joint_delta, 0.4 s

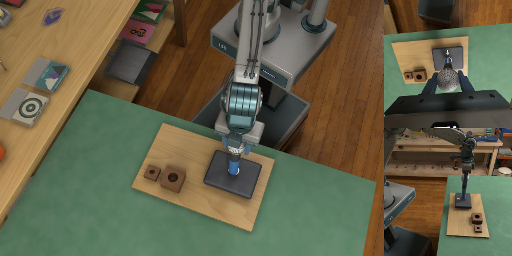R joints -24 29 5 85 -3 66 12, 550 256 210, 0 0 -100, -31 95 0, 48. Torso joints 530. Camera 980 495 1172, -36 -33 -87, -63 78 -3

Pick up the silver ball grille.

R500503500503500494501490
